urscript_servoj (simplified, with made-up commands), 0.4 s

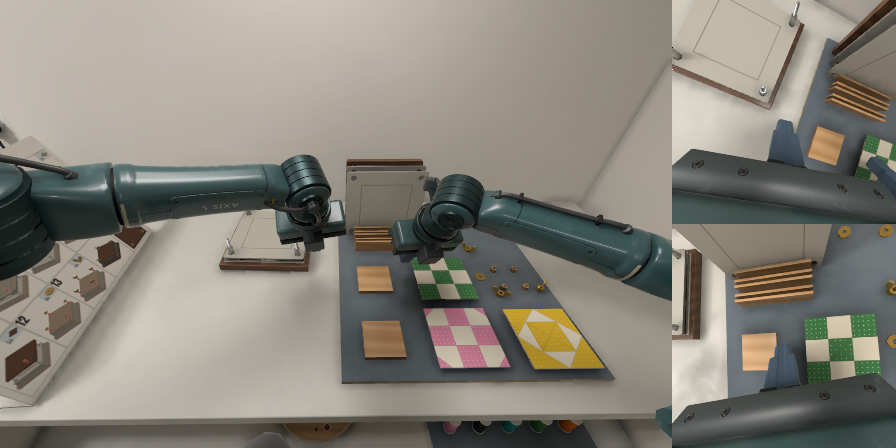R joints 61 56 -67 113 56 -78 57, 507 -240 81, 44 4 -90, -4 -100 -6, 0. L joints 95 4 -103 79 -107 67 78, 549 -65 106, 41 -10 -90, -6 -99 8, 0. Torso joints 334. Base. Head -12 38. Camera 114 -17 495, 77 -16 -61, -20 -98 0
right: servoj([1.0734, 0.9778, -1.1644, 1.9690, 0.9735, -1.3528, 0.9958])
right: rq_move(255)
left: servoj([1.6523, 0.0745, -1.7951, 1.3784, -1.8590, 1.1722, 1.3633])
left: rq_move(255)
set_torso([0.334])
set_base([0.000, 0.000, 0.0000])
set_head([-0.2013, 0.6597])

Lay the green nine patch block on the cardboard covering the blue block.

right: servoj([1.0237, 1.0437, -1.1465, 1.8873, 1.0234, -1.2448, 0.8974])
left: servoj([1.5669, -0.1225, -1.8235, 1.2047, -1.9094, 1.1522, 1.4203])
set_head([-0.1998, 0.6594])
